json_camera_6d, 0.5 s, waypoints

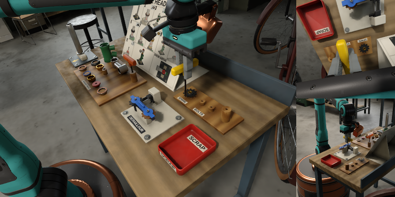R 98 -71 549, 15 76 64, -52 -49 70, 15. Camera 1291, -15 -76 -64
{"arm": {"position": [0.098, -0.071, 0.549], "rotation": [-0.844, 0.431, -0.319, -0.516, -0.491, 0.702], "gripper": 0.015}}

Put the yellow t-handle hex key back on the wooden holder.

{"arm": {"position": [0.174, -0.066, 0.525], "rotation": [-0.870, -0.195, 0.453, 0.468, -0.620, 0.630], "gripper": 0.000}}
